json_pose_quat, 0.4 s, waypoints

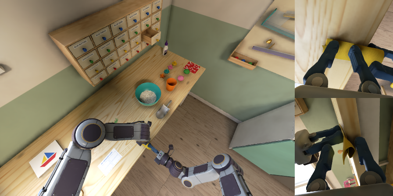R 297 -21 11, 63 76 -17, -10 -13 -99, 37. L 337 23 18, 0 0 -100, -64 -77 0, 17. Base. Head 0 60. Camera 227 0 741, 50 0 -87, 0 -100 0
{"right": {"position": [0.297, -0.021, 0.011], "rotation": [0.606, -0.719, 0.259, -0.221], "gripper": 0.037}, "left": {"position": [0.337, 0.023, 0.018], "rotation": [0.001, -0.941, 0.339, -0.002], "gripper": 0.017}, "base": [0.000, 0.000, 0.000], "head": [-0.001, 1.047]}

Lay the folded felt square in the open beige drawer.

{"right": {"position": [0.296, -0.021, 0.006], "gripper": 0.000}, "left": {"position": [0.336, 0.023, 0.016], "rotation": [0.000, -0.941, 0.339, -0.001], "gripper": 0.018}, "head": [-0.003, 1.047]}
